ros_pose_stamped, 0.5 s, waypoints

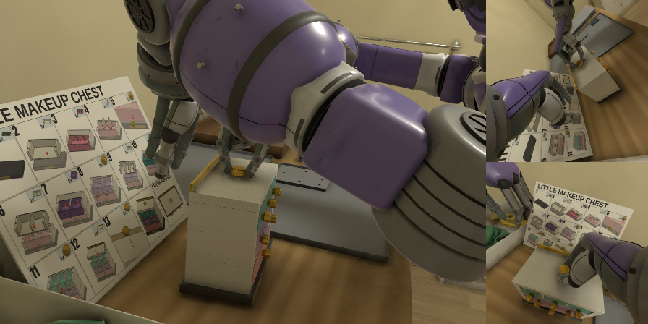R 472 131 180, -1 37 -93, 100 3 0, 10, tips 16 29 124, 15 62 125, 7 45 62, -10 43 55. L 516 297 229, 20 4 -98, -17 99 0, 24, tips 15 -27 124, 21 -66 126, 4 -66 126, -13 -66 121. Base. Camera 280 816 426, 25 -92 -32, -95 -29 9
right_pose: {position: {x: 0.4722, y: 0.1309, z: 0.1797}, orientation: {x: -0.682, y: -0.706, z: -0.131, w: 0.135}}
right_gripper: {position: 0.0098}
right_thumb: {thumb_x: 0.0155, thumb_y: 0.0285, thumb_z: 0.1242}
right_index: {index_x: 0.0154, index_y: 0.0619, index_z: 0.1251}
right_middle: {middle_x: 0.0069, middle_y: 0.0449, middle_z: 0.0622}
right_ring: {ring_x: -0.0102, ring_y: 0.0431, ring_z: 0.0553}
left_pose: {position: {x: 0.5160, y: 0.2969, z: 0.2288}, orientation: {x: -0.085, y: 0.991, z: 0.011, w: 0.103}}
left_gripper: {position: 0.0238}
left_thumb: {thumb_x: 0.0145, thumb_y: -0.0273, thumb_z: 0.1242}
left_index: {index_x: 0.0212, index_y: -0.0663, index_z: 0.1256}
left_middle: {middle_x: 0.0039, middle_y: -0.0660, middle_z: 0.1256}
left_ring: {ring_x: -0.0130, ring_y: -0.0664, ring_z: 0.1215}
base: {forward: 0.0000, left: 0.0000, turn_left: 0.000}

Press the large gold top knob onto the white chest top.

right_pose: {position: {x: 0.4720, y: 0.1308, z: 0.1730}, orientation: {x: -0.682, y: -0.706, z: -0.131, w: 0.135}}
right_gripper: {position: 0.0000}
right_thumb: {thumb_x: 0.0169, thumb_y: 0.0475, thumb_z: 0.1182}
right_index: {index_x: 0.0185, index_y: 0.0455, index_z: 0.1203}
right_ring: {ring_x: -0.0101, ring_y: 0.0423, ring_z: 0.0558}
left_pose: {position: {x: 0.5162, y: 0.2969, z: 0.2287}, orientation: {x: -0.085, y: 0.991, z: 0.011, w: 0.103}}
left_thumb: {thumb_x: 0.0146, thumb_y: -0.0274, thumb_z: 0.1242}
left_middle: {middle_x: 0.0038, middle_y: -0.0659, middle_z: 0.1256}
left_ring: {ring_x: -0.0130, ring_y: -0.0665, ring_z: 0.1214}
base: {forward: -0.0001, left: 0.0000, turn_left: 0.000}
